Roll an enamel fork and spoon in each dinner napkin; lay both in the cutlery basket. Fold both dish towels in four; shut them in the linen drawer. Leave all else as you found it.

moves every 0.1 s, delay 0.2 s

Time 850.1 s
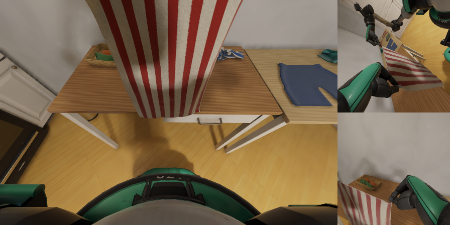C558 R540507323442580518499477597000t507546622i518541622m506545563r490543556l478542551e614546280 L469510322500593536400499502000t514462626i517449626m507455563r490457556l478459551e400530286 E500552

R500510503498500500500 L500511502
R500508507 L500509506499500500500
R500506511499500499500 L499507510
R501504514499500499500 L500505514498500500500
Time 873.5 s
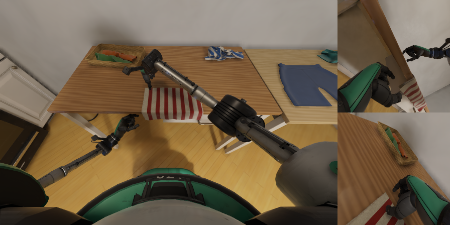C558 R474615370502600497457504590027t515518624i515576626m506543574r490540566l478539560e548572294 L459641325596479518519500402027t515482624i515424625m506457574r490460566l479461560e405591240 E500552

R499504501e501497502 L511497502
R499505501e502496503 L515495503
R500506502e502496503 L515495503
R499505501e501496502 L514495502
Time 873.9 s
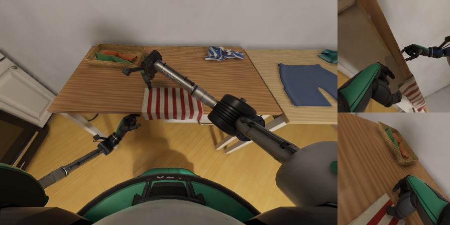C558 R473617370502600497457504590027t515518624i515576626m506543574r490540566l478539560e548572294 L462640326596479518519500402027t515482624i515424625m506457574r490460566l479461560e405591240 E500552

R499504500e501496502 L514496502
R499505500e501496502 L514496502
R499506501e500497502 L515496502
R500506502e500497502 L515496502
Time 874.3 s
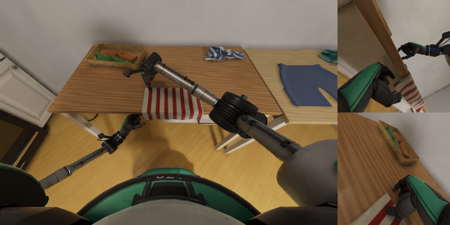C558 R473619370502600497457504590027t515518624i515576626m506543574r490540566l478539560e548570295 L468639327596479518519500402027t515482624i515424625m506457574r490460566l479461560e406592240 E500552

R500505502e500497502 L514496502
Re500498501 L508498501
hold
Ri500502500 L500500501
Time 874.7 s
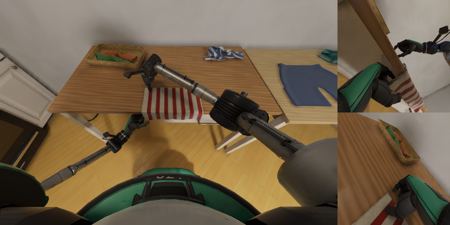C558 R472620371501600497457503590027t515518624i515574625m506543574r490540566l478539560e548569296 L473637328596479518519500402027t515482624i515424625m506457574r490460566l479461560e408593240 E500552

hold
Ri500503500
hold
Rt500501500i500502501 Lt500499500
R501503499t500505500i500497500 Lt500494500i500505500
R501502497i500496500e505499501
R502502495t500505500i500495500e507498502 L500500500
R503502494t500505500e508498502 Lt500496500i500504500
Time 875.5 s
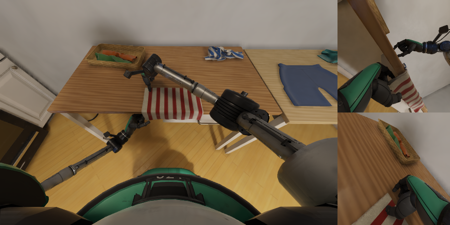C558 R473620371501600497457503590026t515518624i515575625m506543574r490540566l478539560e548569296 L474637328596479518519500402025t515481624i515425625m506457574r490460566l479461560e408593240 E500552

R503502494t500504500i500495500e507500501 Lt500496500i500504500
R503503494t500504500i500495500e506502500 Li500504500
R503503494t500504500i500494500 Lt500496500i500505500
R503503494t500504500i500494500 Lt500496500i500505500
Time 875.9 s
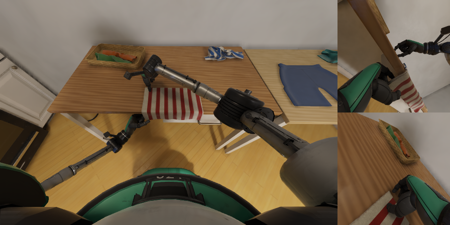C558 R473620369501600497457503590018t515525624i515571625m506543574r490540566l478539560e551568297 L474637328596479518519500402016t515475624i515430625m506457574r490460566l479461560e408593240 E500552

R503503495t500504500i500493500 Lt500496500i500505500
R502503497t500504500i501493500 Lt500496500i500505500
Rt500503500i501493499 Lt500496500i500505500
Rt500503500i501491499 Lt499496500i500505500
